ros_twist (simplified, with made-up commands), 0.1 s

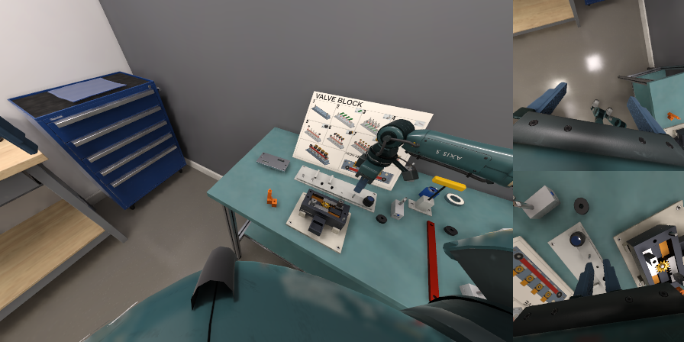R 413 -425 946, -1 0 -100, -52 85 1, 18. L 403 400 1210, 24 8 -97, 34 -94 0, 110. Base. Head -10 45. Camera 109 -14 1394, 70 -12 -71, -17 -98 0

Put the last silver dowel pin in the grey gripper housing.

right_twist: {linear: {x: 0.031, y: -0.040, z: -0.068}, angular: {x: 0.05, y: 0.01, z: -0.15}}
right_gripper: {position: 0.018}
left_twist: {linear: {x: 0.000, y: 0.000, z: 0.000}, angular: {x: 0.00, y: 0.00, z: 0.00}}
left_gripper: {position: 0.110}
cmd_vel: {linear: {x: 0.000, y: 0.000}, angular: {z: 0.00}}
head: {pan: 0.00, tilt: 0.00}
